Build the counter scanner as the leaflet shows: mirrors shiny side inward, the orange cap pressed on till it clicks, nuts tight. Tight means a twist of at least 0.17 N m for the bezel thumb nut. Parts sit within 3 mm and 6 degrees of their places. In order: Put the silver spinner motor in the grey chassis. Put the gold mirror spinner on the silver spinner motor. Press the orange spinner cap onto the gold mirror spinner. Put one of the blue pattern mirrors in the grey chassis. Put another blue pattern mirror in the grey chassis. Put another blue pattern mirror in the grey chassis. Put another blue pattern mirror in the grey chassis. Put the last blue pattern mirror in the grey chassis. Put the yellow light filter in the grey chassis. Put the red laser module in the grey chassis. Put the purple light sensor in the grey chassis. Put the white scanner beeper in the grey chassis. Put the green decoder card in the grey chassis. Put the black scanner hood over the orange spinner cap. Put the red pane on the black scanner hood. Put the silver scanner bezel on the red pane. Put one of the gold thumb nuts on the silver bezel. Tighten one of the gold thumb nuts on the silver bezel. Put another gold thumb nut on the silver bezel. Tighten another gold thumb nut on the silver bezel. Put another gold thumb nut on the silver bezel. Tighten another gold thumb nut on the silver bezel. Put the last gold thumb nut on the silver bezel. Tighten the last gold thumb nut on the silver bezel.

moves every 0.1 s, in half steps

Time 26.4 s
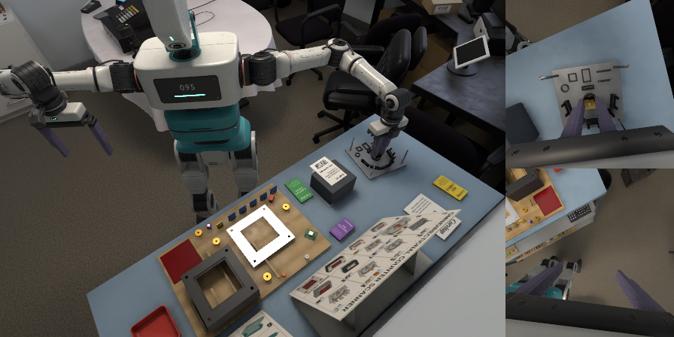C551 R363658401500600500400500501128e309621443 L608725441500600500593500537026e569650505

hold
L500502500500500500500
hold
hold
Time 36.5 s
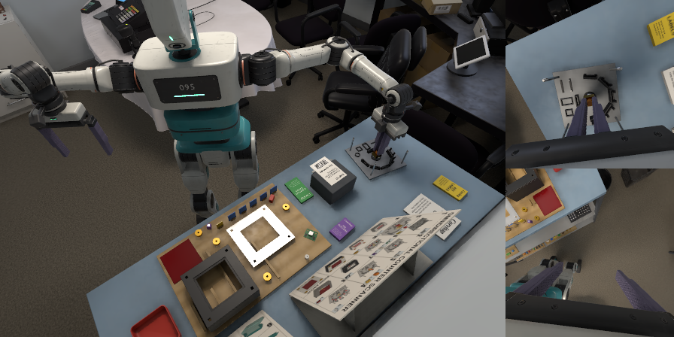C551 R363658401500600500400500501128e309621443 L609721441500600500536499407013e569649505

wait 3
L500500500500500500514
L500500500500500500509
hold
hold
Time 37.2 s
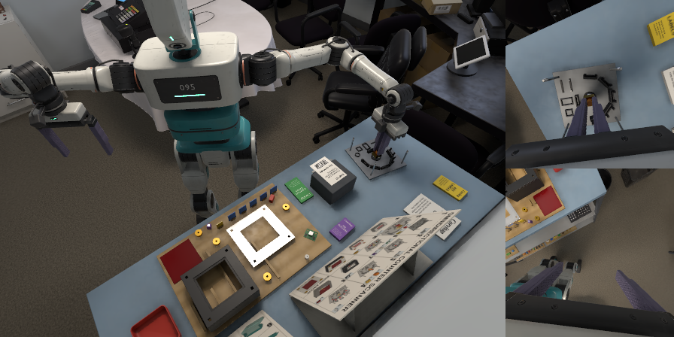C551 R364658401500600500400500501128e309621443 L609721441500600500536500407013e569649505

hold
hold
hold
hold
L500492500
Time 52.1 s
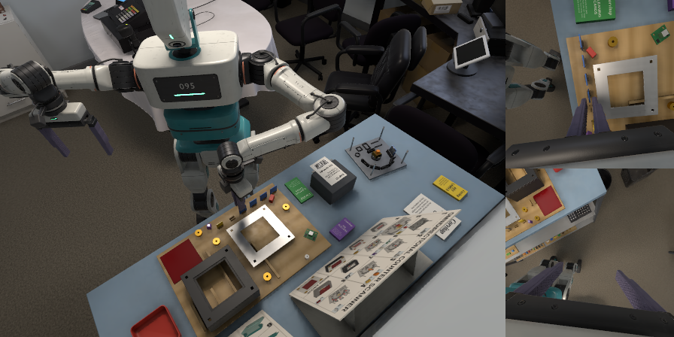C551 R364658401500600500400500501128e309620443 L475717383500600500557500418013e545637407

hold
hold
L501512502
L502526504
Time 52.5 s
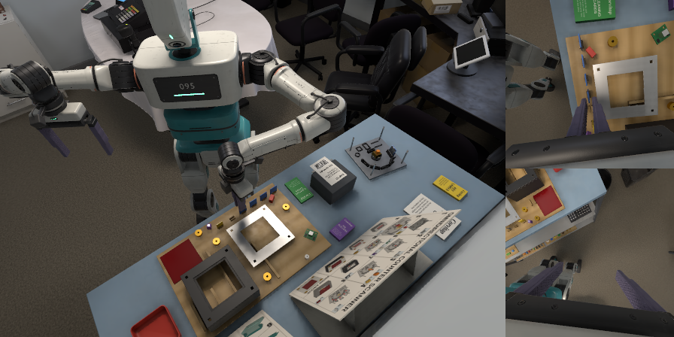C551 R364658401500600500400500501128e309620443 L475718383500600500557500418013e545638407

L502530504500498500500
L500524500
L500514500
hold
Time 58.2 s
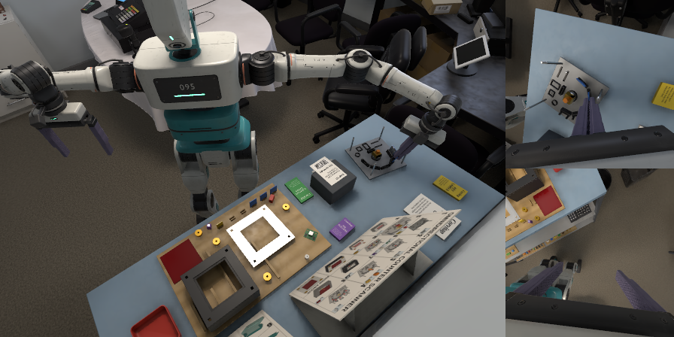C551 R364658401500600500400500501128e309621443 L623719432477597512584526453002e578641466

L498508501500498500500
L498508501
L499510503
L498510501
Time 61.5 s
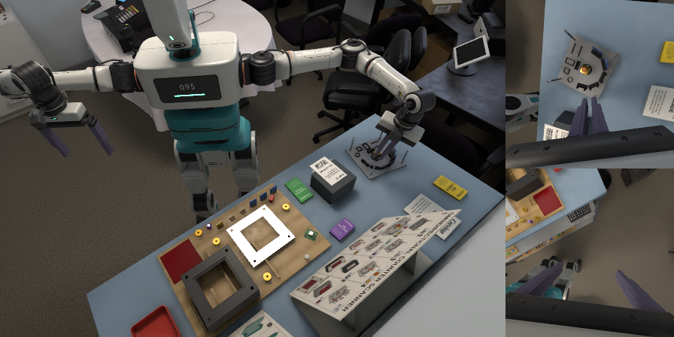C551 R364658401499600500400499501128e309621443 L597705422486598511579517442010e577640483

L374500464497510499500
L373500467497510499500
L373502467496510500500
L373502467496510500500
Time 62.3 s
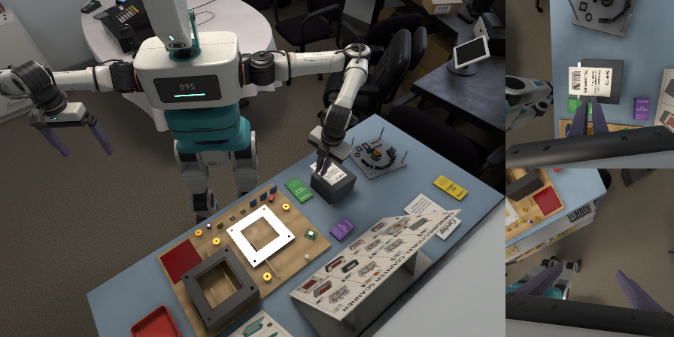C551 R364658401499600500400499501128e309621443 L543705407494600507570509429010e578639473

L373502467496512500500
L373500467496510500500
Re500500500 L375500466497510497500e476496382
L375502466497510497500
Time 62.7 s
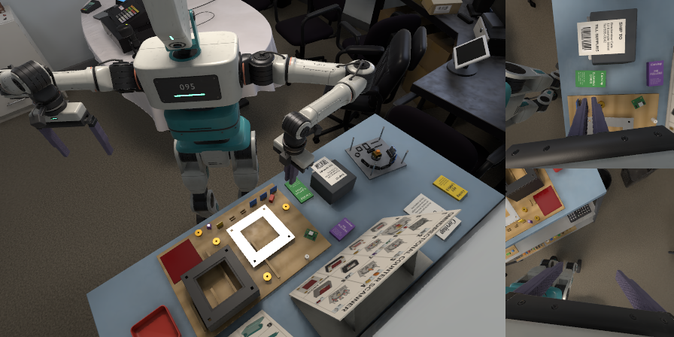C551 R364658401499600500400499501128e309621443 L516705399498600504564504424010e575639449

L377502465495510498500
L379508466496510500500
L389526469496510500500
L407544474496508500500e436512416
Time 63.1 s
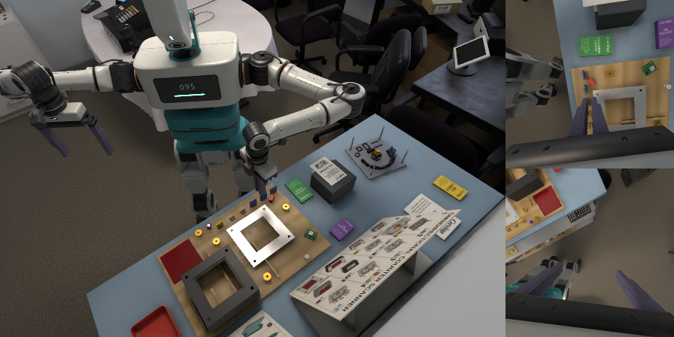C551 R363658401499600500400499501128e309621443 L491709392500600501559501419010e562640423

L444550487
L478544494498502501500
L495526498
hold
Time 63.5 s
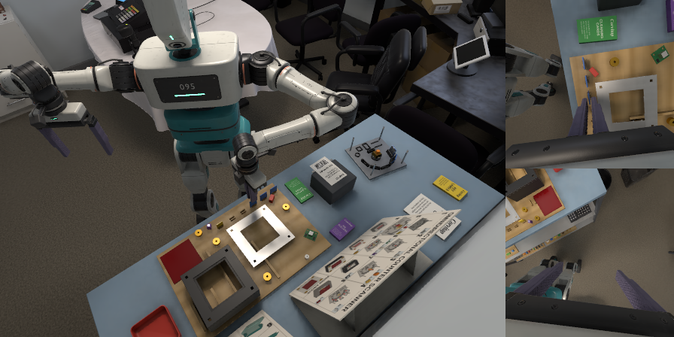C551 R364658401499600500400499501128e309621443 L485717391500600500557500418010e556643416

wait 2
L502500499500500500503
hold
L501504502
L502514504
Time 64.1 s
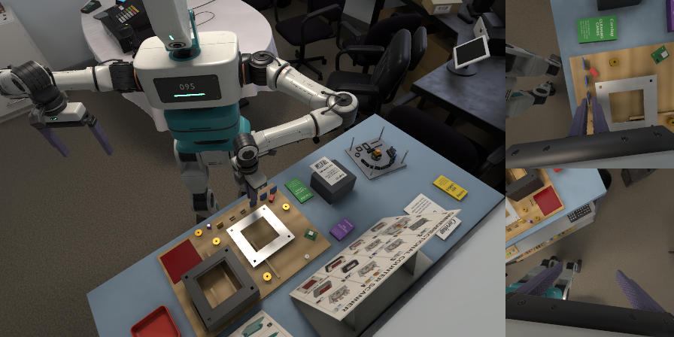C551 R364658401500600500400500501128e309621443 L486717391500600500557500418013e556643416

L502526504499498503500
L501528502
L501524502500500500500
L500514500
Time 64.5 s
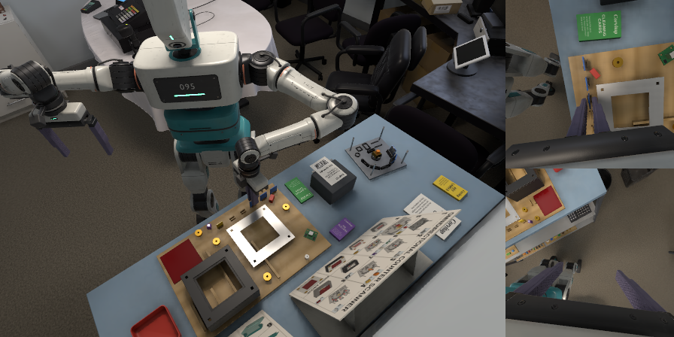C551 R364658401500600500400500501128e309621443 L486722391499600500558500419013e556646417

hold
hold
L500500500500500500487
hold
hold
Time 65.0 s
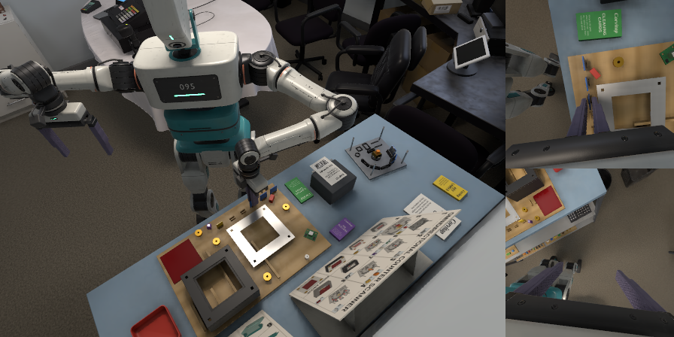C551 R364658401500600500400500501128e309621443 L486723391500600500558500418003e556646417

hold
hold
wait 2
L500492500
L500480500
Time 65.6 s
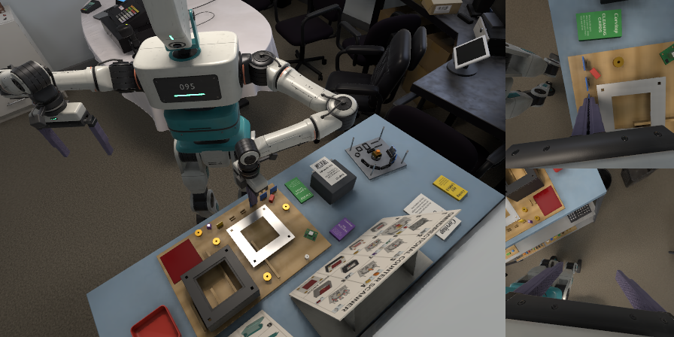C551 R364658401500600500400500501128e309621443 L486722391500600500558500418002e556646417

L502460499
L507440501503502501500
L527422506505506502500
L556412513506508504500
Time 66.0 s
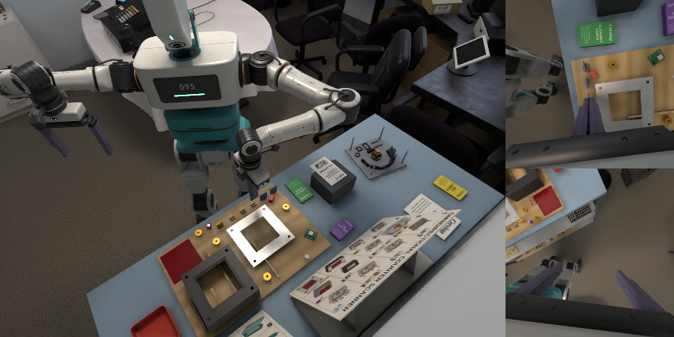C551 R363658401500600500400500501128e309621443 L488710392499600501556502417002e559641419

L587428520508508503500
L611462527508506503500
L625488528508506503500
L629498528507506501500
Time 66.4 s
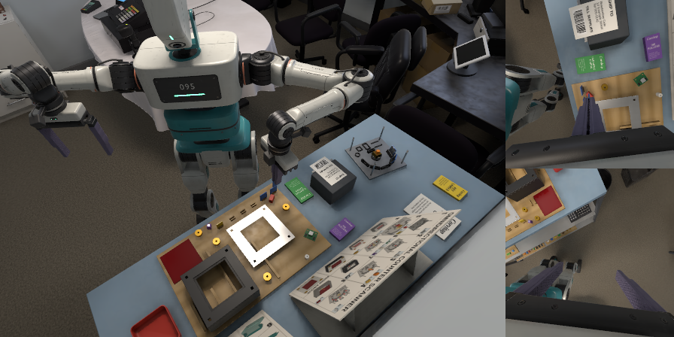C551 R364658401500600500400500501128e309621443 L511700397495600506552508415002e572638441

L629500528507506501500
L629502528507506501500
L630502530507506501500
L629500528504506500500
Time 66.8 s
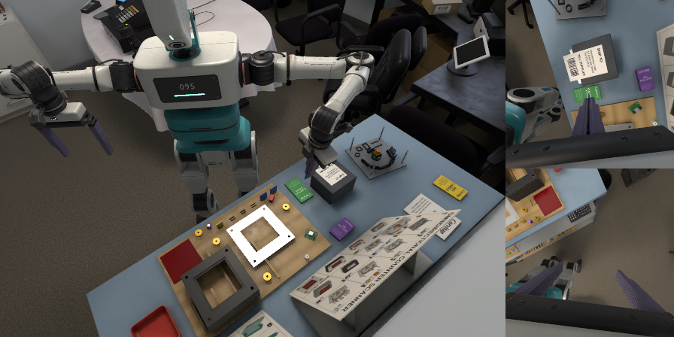C551 R364658401500600500400500501128e309621443 L539700403493599511547513413002e578639463

L629500528504506500500
L629500528506506499500e502504545
L631502527507506501500e502506530
L631502527507506501500e501502517
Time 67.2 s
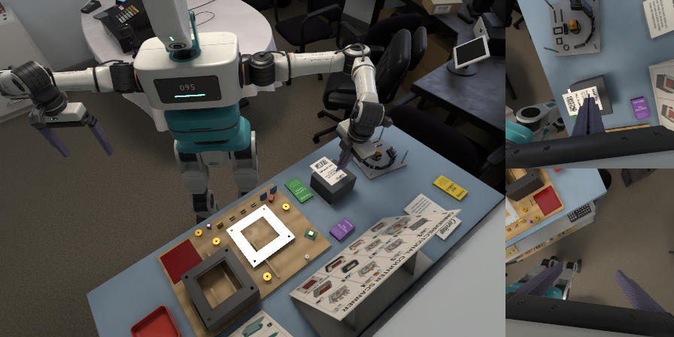C551 R363658401500600500400500501128e309621443 L567700410491598515543518411002e578639474

L631500527506508499500e502498506
L629500528506508498500e501500493
L629504528506506499500
L629510528506506499500
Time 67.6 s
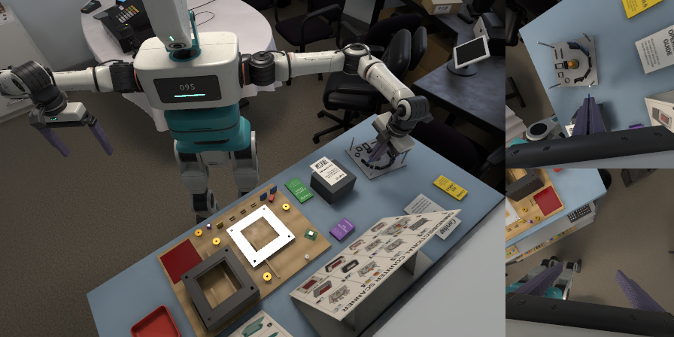C551 R363658401500600500400500501128e309621443 L595700416489597520538523410002e578639473

L614532532506506498500
L588562534506506498500
L556572530
L525562518
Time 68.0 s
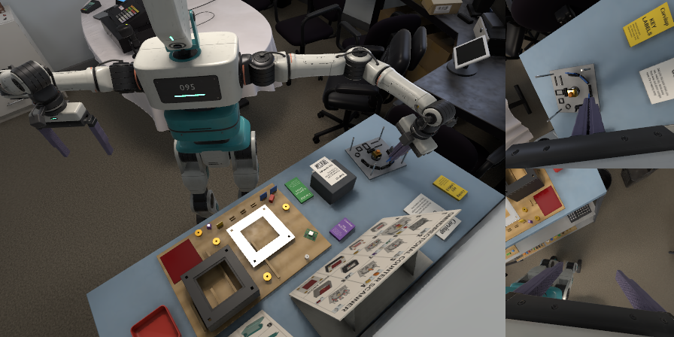C551 R364658401500600500400500501128e309621443 L614710423489596524535526410002e578640468

L506538508
L499516503
L500504500
hold
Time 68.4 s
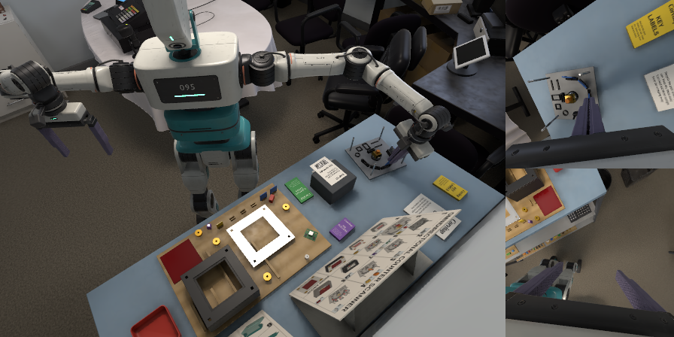C551 R364658401500600500400500501128e309621443 L615716425490597524535526410002e578640469

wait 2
L500502500
L500506500
L501510502
L499510503
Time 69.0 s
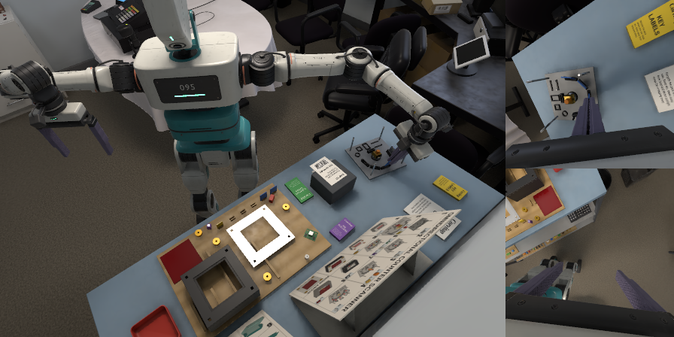C551 R364658401500600500400500501128e309621443 L615717425490597524535526410002e578640469

L499510503
L499510503
L499510503
L499508503
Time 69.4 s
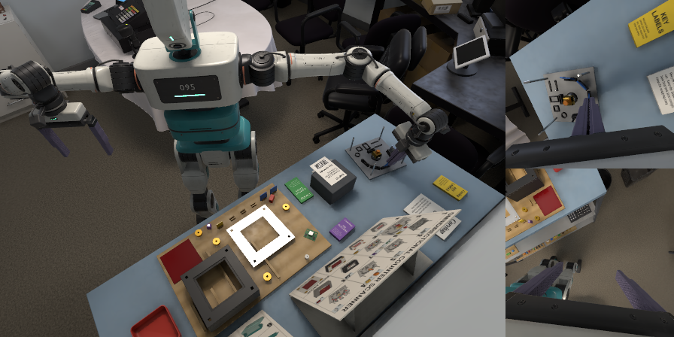C551 R364658401500600500400500501128e309621443 L615719425490597524535526410002e578640469

L499508503
L499510503
L499510503
L499510503
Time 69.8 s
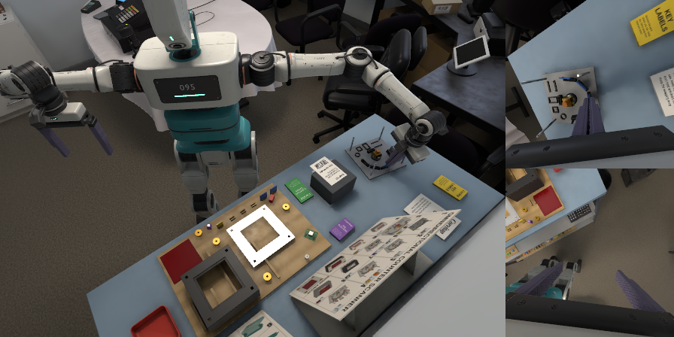C551 R364658401500600500400500501128e309621443 L615721426490597524535526410002e578640469

L499510503
L500508500
hold
hold
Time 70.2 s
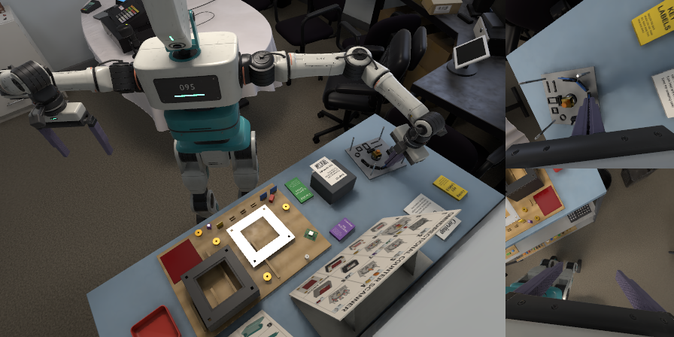C551 R363658401500600500400500501128e309621443 L615722426490597524535526410002e578640469

L500500500
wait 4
L500502500500500500514
L500502500500500500511
hold
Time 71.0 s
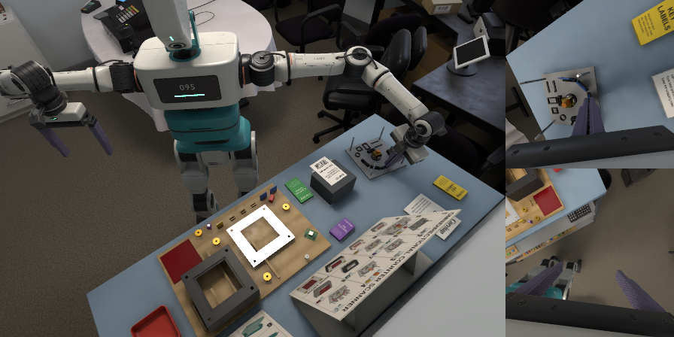C551 R363658401500600500400500501128e309621443 L615722426490597524535526410002e578640469

hold
hold
hold
L501488497
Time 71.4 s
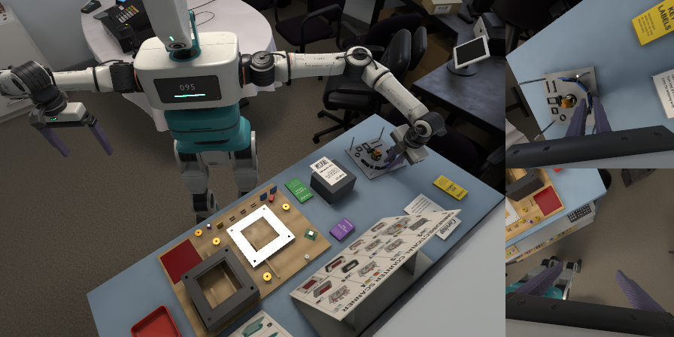C551 R364658401500600500400500501128e309621443 L615722426490597524535526410015e578640469

L503468492
L505454487
L505450487
L502460490
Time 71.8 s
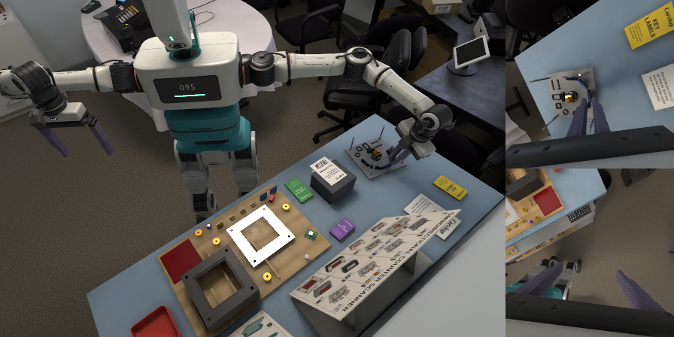C551 R364658401500600500400500501128e309621443 L616712424490597523535525410013e578640468

hold
hold
hold
L500500500
B500500501
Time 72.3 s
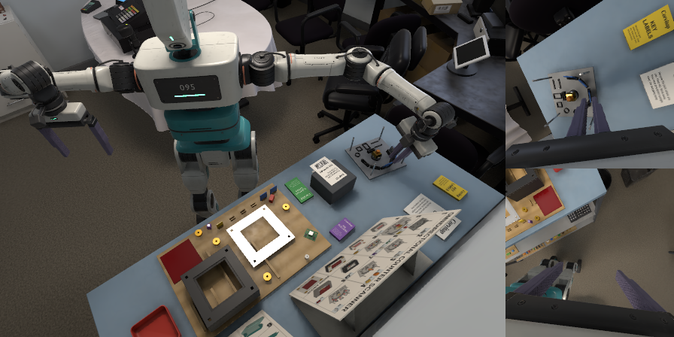C551 R364658401500600500400500501128e309621443 L616711423490597524535526410013e578640468

B500500509
B500500523
R502500499 L503500501 B500500533
L503500503 B500500531
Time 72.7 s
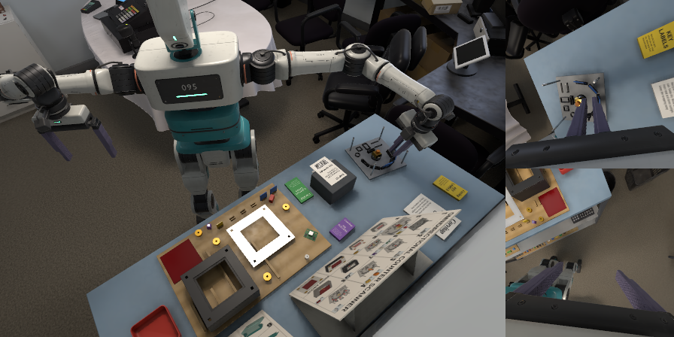C551 R369658396500600500400500495128e312621435 L619711434489597523540526412013e578640476

B500500516
R498500501 L497500497
hold
hold
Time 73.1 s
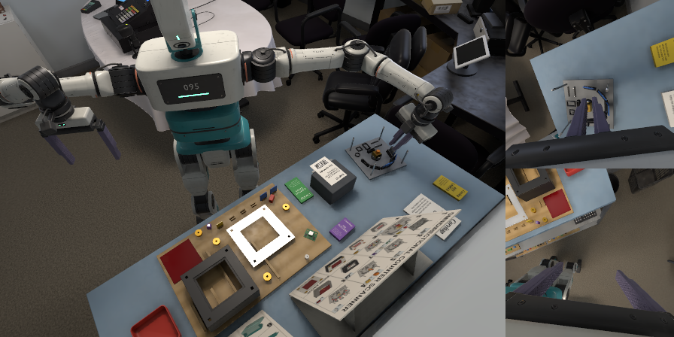C551 R371658394500600500400500493128e314621432 L620711439488597523543526413013e579640480

hold
L495482493
L480466484
L440470471495498498500
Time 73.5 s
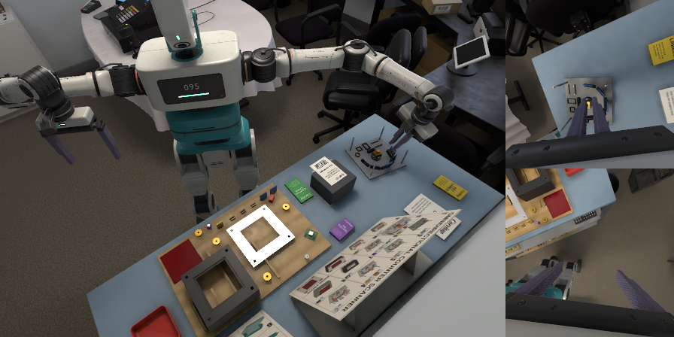C551 R371658394500600500400500493128e313621432 L618708437488597523543526413013e579639480

L403484465492496497500
L380494464492494497500
L373498461495494498500
L372500459495496498500
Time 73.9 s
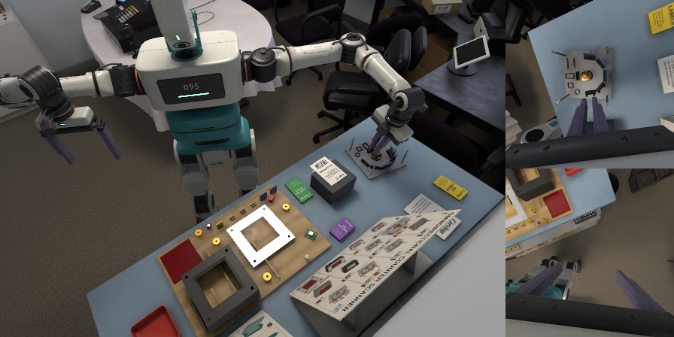C551 R371658394500600500400500493128e314621432 L594705429492598517546519414013e577638489

L372502459493496499500
L371502461494494501500
L371500461494494501500
L372500459493496499500
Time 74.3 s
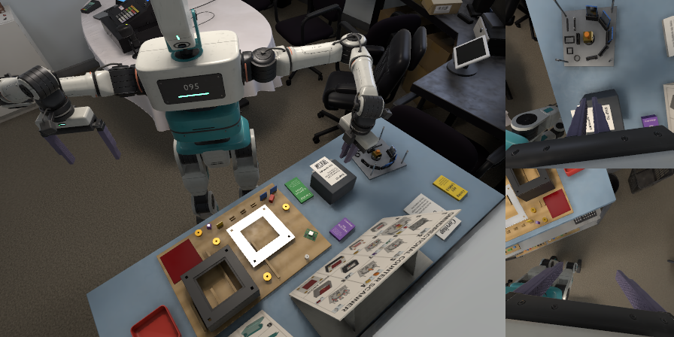C551 R371658394499600500400499493128e314621432 L567705421494599512550514414013e578638487

L372502459493496499500
L370500460493496499500
L370500460493496499500
L373502461493494499500e495510400
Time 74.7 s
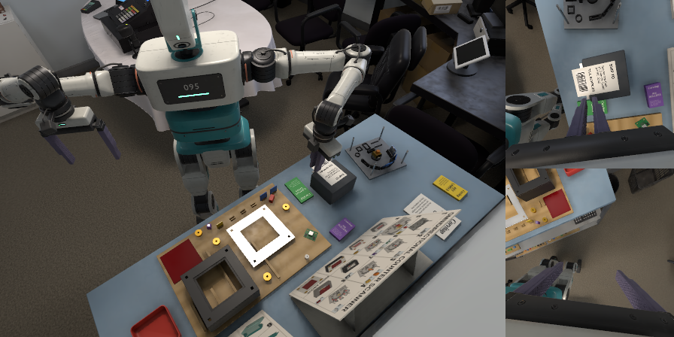C551 R371658394499600500400499493128e314621432 L542705413496600508552509415013e579641472

Re499496503 L373502461495494498500e485506389
L373500461493496499500e473506379
L375504462493496499500e458512376
L385522464495496498500e451518384
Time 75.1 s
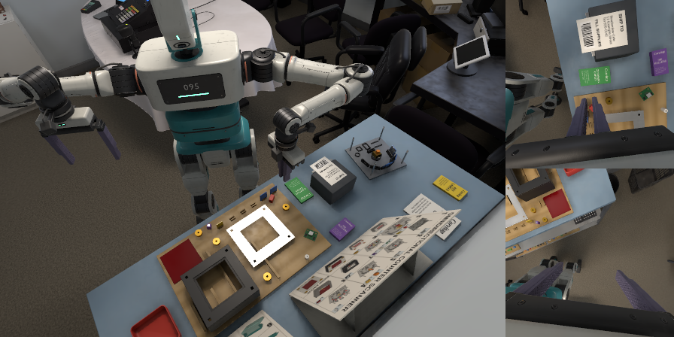C551 R371658394499600500400499493128e313620432 L511706403499600502556502417013e573642445

L402544468495496498500e444524400
L438552481e462524442
L473546492
L493528499
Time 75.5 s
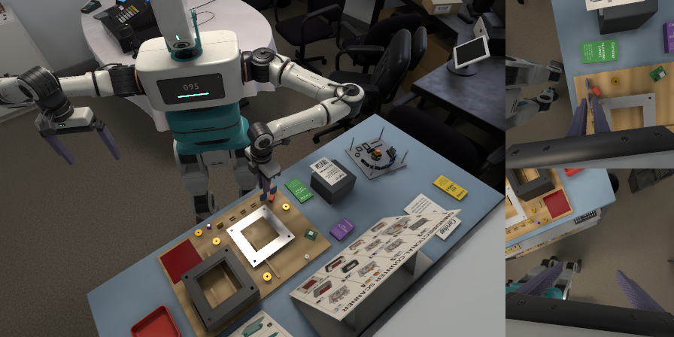C551 R371658394500600500400500493128e313620432 L497714399501600501557500418013e564647430

L500510500
hold
hold
L500512500
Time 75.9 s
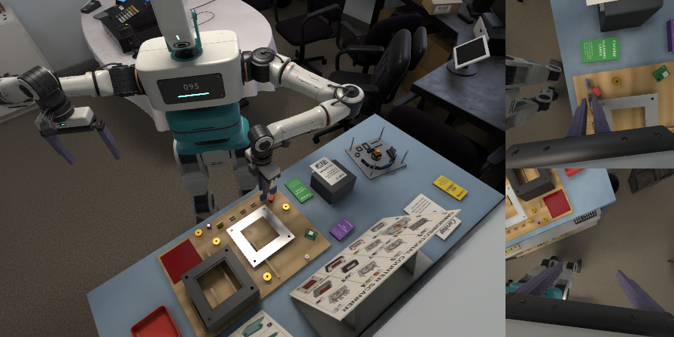C551 R371658394500600500400500493128e313621432 L496717399500600500557500418013e564648431

L501526502
L501530502
L503526501
L500516500
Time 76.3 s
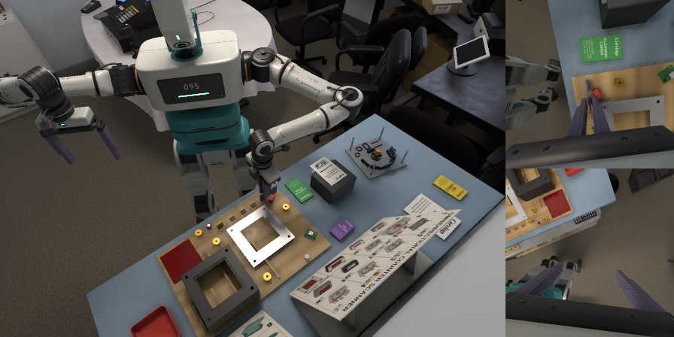C551 R371658394500600500400500493128e313621432 L496723399500600500557500418013e564650431

hold
hold
hold
L502498499500498500487
hold
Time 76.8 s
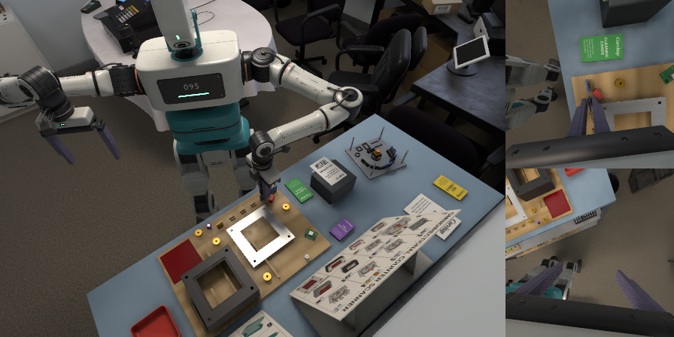C551 R371658394500600500400500493128e313621432 L497723399500600500558500418013e564651431

L500500500
hold
hold
hold
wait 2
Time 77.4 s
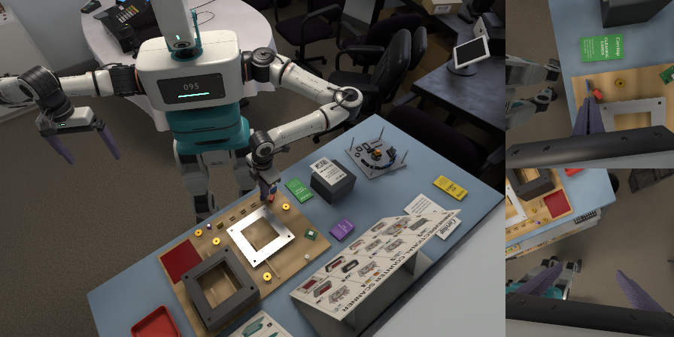C551 R371658394500600500400500493128e313621432 L496723399500600500558500418002e564651431

L500494500
L500482500
L500460500501504502500
L503440501501510502500
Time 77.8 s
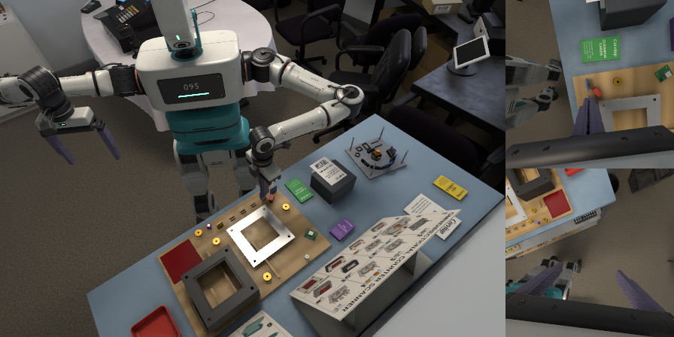C551 R371658394500600500400500493128e313621432 L497717399499600500556501417002e564649431

L512418503505520502500
L529396507508530503500
L560402514510534504500
L596432520510532502500
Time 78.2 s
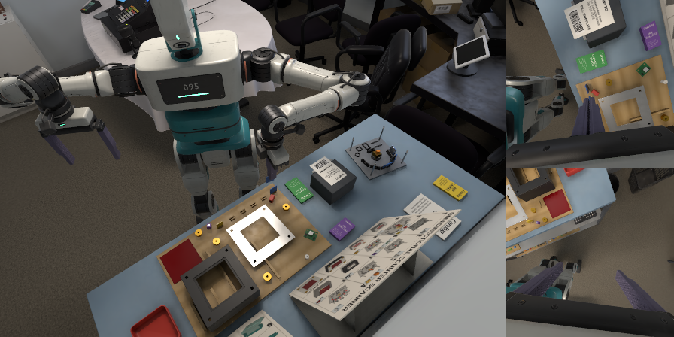C551 R371658394500600500400500493128e313621432 L506697401497600505536506407002e569641437

L620464521510530502500
L629486523509528501500
L632498524509528501500
L634502524508528499500
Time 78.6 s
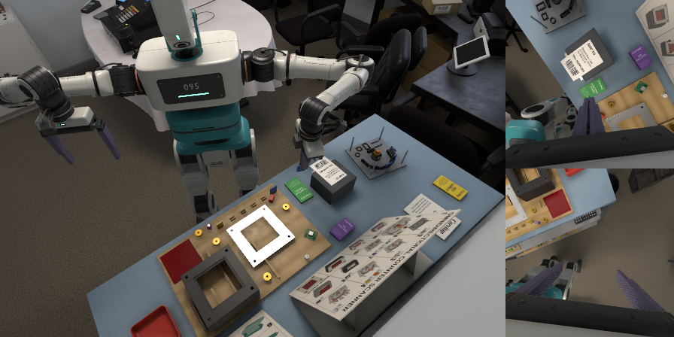C551 R371658394500600500400500493128e313621432 L534694406497599512515513402002e577640457

L635504525508528499500
L636502525507528497500
L636502525507526497500
L636502523507526497500
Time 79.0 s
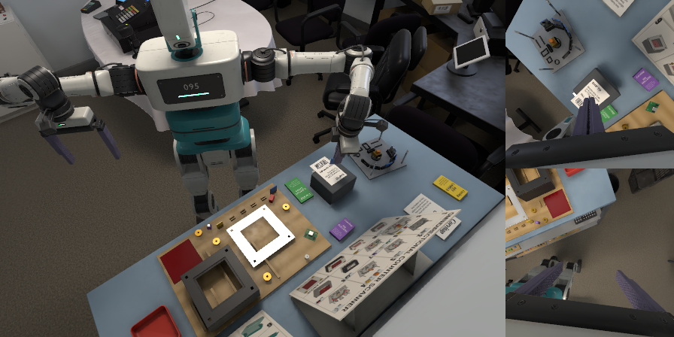C551 R371658394500600500400500493128e313621432 L563694411500598518495518402002e579639471

L636502525507528497500
L636502525509528496500
L635510525508528494500
L631524527507528495500
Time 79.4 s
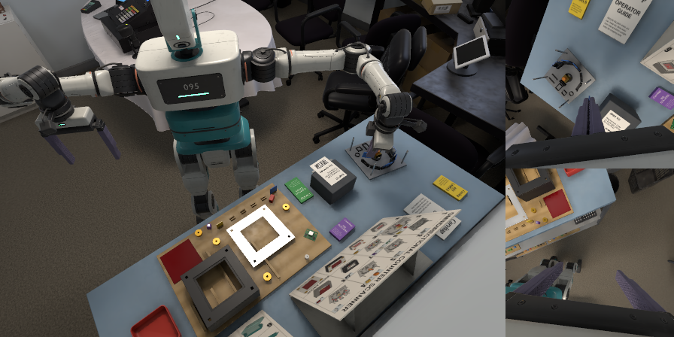C551 R371658394500600500400500493128e313621432 L592695417504597523475523406002e579639475

L607552531507520495500
L563588532502510495500
L529596527500504496500
L510576519
